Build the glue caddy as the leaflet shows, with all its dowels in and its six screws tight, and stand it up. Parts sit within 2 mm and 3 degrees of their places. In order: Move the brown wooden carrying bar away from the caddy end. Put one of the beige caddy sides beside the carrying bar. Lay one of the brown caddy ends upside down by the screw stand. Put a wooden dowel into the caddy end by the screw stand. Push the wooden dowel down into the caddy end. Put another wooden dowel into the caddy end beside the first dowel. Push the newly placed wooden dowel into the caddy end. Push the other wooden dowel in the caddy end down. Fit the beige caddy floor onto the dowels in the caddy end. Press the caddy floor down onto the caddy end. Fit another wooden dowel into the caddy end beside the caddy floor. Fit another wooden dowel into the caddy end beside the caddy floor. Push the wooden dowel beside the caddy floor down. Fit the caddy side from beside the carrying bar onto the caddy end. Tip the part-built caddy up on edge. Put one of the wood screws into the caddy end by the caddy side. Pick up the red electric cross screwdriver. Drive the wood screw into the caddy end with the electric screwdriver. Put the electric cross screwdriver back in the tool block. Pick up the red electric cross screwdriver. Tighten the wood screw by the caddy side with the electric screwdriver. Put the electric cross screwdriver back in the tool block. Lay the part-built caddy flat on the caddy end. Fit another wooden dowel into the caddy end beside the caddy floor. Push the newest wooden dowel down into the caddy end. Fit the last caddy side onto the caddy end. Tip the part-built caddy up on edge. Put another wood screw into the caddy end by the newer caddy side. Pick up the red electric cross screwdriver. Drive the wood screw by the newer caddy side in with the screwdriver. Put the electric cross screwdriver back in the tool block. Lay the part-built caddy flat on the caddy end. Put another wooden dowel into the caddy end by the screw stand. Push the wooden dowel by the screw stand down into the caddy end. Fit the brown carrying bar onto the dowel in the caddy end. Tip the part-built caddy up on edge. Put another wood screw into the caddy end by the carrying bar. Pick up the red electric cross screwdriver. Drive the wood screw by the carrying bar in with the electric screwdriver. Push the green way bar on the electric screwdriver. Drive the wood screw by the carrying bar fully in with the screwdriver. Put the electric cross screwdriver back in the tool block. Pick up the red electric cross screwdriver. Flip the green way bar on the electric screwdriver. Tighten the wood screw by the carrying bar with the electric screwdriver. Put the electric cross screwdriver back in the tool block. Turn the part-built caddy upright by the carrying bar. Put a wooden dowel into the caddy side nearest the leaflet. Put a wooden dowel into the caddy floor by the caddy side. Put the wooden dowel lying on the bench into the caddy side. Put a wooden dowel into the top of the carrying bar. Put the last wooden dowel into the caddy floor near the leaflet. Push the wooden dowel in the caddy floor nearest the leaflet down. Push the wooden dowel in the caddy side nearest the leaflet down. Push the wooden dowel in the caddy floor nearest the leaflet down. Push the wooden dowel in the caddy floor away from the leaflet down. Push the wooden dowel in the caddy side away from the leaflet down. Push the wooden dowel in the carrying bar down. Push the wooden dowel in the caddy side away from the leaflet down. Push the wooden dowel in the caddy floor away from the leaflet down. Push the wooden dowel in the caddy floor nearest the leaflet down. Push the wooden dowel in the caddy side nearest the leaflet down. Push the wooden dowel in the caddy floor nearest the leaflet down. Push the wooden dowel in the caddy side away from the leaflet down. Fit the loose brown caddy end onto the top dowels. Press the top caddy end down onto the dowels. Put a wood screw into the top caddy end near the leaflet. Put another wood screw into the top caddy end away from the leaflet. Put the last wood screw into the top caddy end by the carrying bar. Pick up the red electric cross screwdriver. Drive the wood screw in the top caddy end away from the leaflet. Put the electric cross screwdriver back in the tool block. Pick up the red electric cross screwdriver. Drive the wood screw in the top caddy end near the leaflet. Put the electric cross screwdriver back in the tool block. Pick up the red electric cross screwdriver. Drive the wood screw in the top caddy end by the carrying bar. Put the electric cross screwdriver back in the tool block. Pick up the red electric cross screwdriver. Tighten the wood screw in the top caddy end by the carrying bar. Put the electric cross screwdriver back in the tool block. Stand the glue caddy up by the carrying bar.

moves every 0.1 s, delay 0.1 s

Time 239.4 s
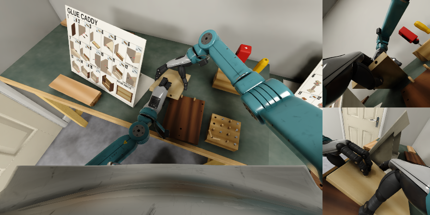C562 R507626346482588457407500538096t515479618i521613620m504613621e564578294 L502621335531556577479583448025t515472624i521432625m504432625e428610237 E500562

Lt502475491i499518495m500508497
Lt504470486i499522492m500511497
Lt505465480i499527488m500512495
hold
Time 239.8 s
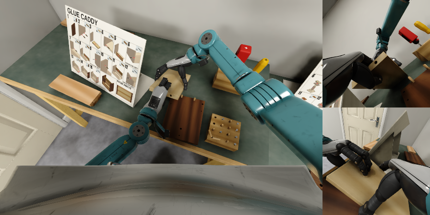C562 R507626346482588457407500538096t516479618i521613620m504613621e564578294 L502621335531556577479583448013t516463622i521436624m504435624e428610237 E500562

Lt505464479i498529487m501514495
hold
hold
hold
R499500500t498516505i500488504m500495501
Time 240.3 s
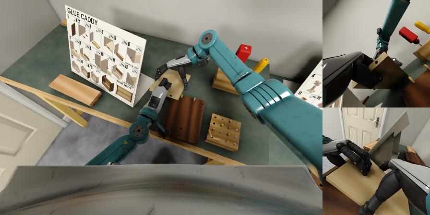C562 R507626346482588457407500538096t515478618i521613620m504613621e564578294 L502621335531556577480583448012t516464622i522437624m505436624e428610237 E500562

Rt500505502i500496502m500498501
Rt500499500i500501500m500501500
Rt501499499i500501499m500501499
Rt499499499i500501499m500502498 Lt505462478
R500500500t502498498i500502498m500503498
Rt499498498i500503498m500503498
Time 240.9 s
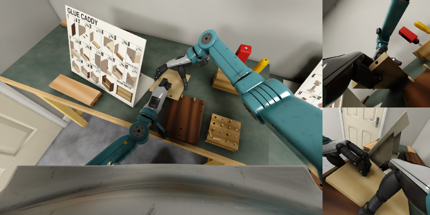C562 R507626346482588457407500538096t515476617i521615619m504614620e564578294 L502621335531556577479583448012t516464622i522437624m505437624e428610237 E500562

Rt496498498i500501499
Rt499497498i500502499m500503498
Rt501493495i500508494m500508494
Rm500508494
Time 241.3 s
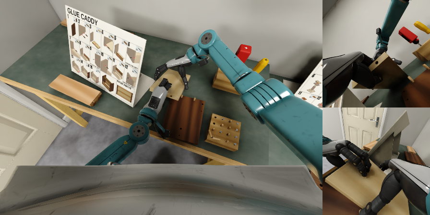C562 R507626346482588457407500538096t513473614i521617617m504618618e564578295 L502621335531556577479583448012t516464622i522437624m505437624e428610237 E500562

Ri500506495m500506495
Rm500503498
hold
R500499500
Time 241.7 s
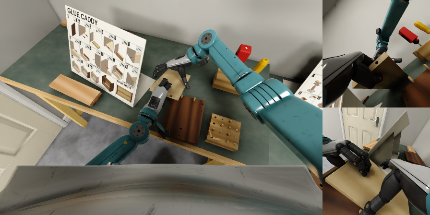C562 R507626346482588457407500538096t515467610i521625611m504626612e564578295 L502621335531556577479583448012t516464622i522437624m505437624e428610237 E500562

R501495502
R503490505
R505485508
R506480511
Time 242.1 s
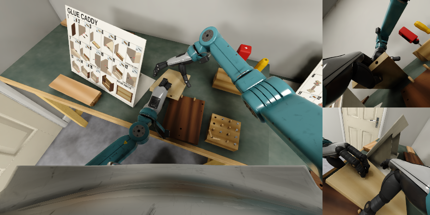C562 R508622348482588457407500538096t515467610i521626611m504626612e564576296 L502621335531556577479583448012t516464622i522437624m505437624e428610237 E500562

R509479508503503498500
R511481504506505496500
R514482499508508495500
R514481497509509494500
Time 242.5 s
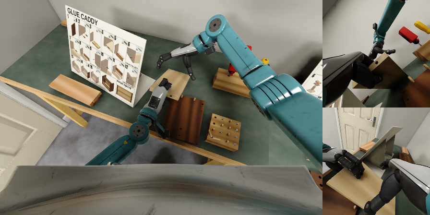C562 R513614350484592465410501544096t515467610i521626610m504626612e572576294 L502621335531556577479583448012t516464622i522437624m505437624e428610237 E500562

R516481494509509494500
R517481494509509494500
R516481495510509494500
R515481495510509494500
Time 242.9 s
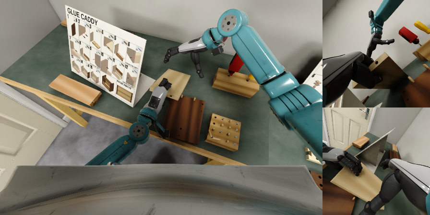C562 R519607349488597479417502555096t515467610i521626611m504626612e581578290 L502621335531556577479583448012t516464622i522437624m505437624e428610237 E500562

R515480496510509494500
R515480497509509494500
R513484497507508494500
R510488498506506495500
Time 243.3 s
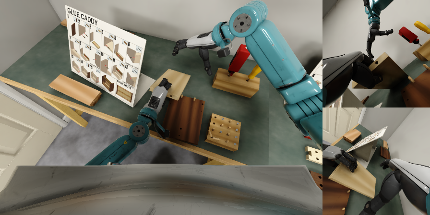C562 R526598348496600495426500567096t515467610i521626610m504626612e591577286 L502621335531556577479583448012t516464622i522437624m505437624e428610237 E500562

R508491498504504497500
R506494499503503498500
hold
hold
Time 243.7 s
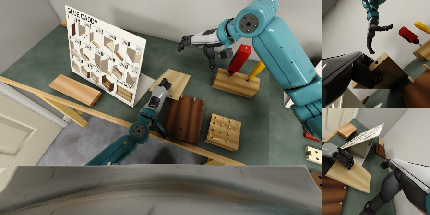C562 R529595347500600501429499571096t515467610i521626610m504626612e593576285 L502621335531556577479583448012t516464622i522437624m505437624e428610237 E500562

hold
hold
L499500501 B499501498
L498500502 B498502495
L497500503500499500500t506462478m500512495 B498503493
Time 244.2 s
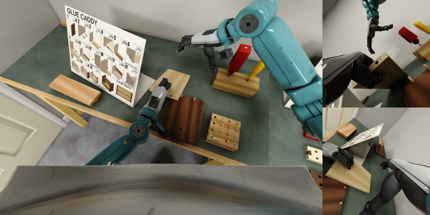C562 R529595347500600500430500571096t515467610i521626611m504626612e593576285 L502621335531556577479583448012t516464622i522437624m505437624e428610237 E500562

L497500503500498500500 B497503491
R500500500 L496500504500497500500 B496504489
L494500504500497500500 B496505487
L493500505500497500500 B495505486
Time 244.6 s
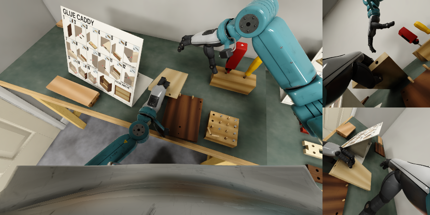C562 R535593343500600500431500572096t515467610i521626610m504626612e598574280 L506620333529556578481583448012t517464622i522437624m505437624e432608235 E500562

L492500506499497500500 B495506484
L493499506499497500500 B494507482
L492500507500496500500 B493507481
L490500507500496500500 B493507480
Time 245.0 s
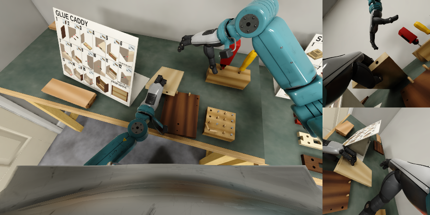C562 R533595346500600500431500572096t515467610i521626611m504626612e596576283 L501621338526556579483583447012t517464622i522437624m505437624e431609238 E500562

L490500507500496500500 B493508478
R500500500 L490500507500496500500 B493509477
L489500507500495500500 B493509477
L489500507499495500500 B492508478
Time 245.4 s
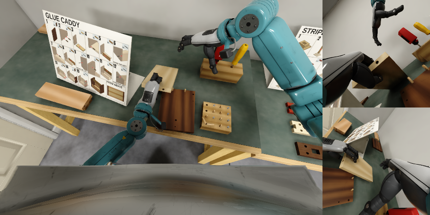C561 R534594348500600500432500573096t515467610i521626611m504626612e596575285 L497621345523556580485583446012t517464622i522437624m505437624e430609243 E500562

L490500507499495501500 B492508478
L490499506500496501500 B492509477
L489500506500496500500 B493509477
L488500506500495500500 B493508478
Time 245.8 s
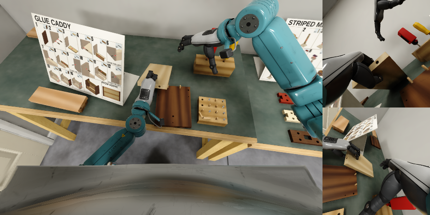C561 R538595350500600500431500573096t515467610i521626611m504626612e600576286 L496621349515556582490583445012t517464622i522437624m505437624e436609244 E500562

L490500506500496500500 B493508479
L491500505500496500500 B493507480
L490500505499496500500 B494507481
L491500504499497500500 B494506483
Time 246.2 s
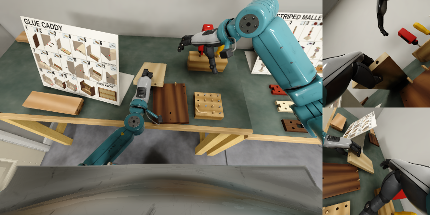C562 R536597346500600500431500573096t515467610i521626611m504626612e599578283 L490624348511556582493583445012t517464622i522437624m505437624e435612240 E500562

L492500504500497500500 B495506484
L493500503500497500500 B495505486
L494499503500498500500 B496505488
L495500502499498500500 B497504490
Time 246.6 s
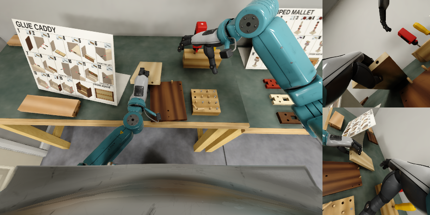C563 R529593350500600500430500572096t515467610i521626611m504626612e592574287 L479620353505556583497583444012t517464622i522437624m505437624e429608243 E500562

L496500502 B497503492
L498500501500499500500 B498502494
B499501496
L499500500
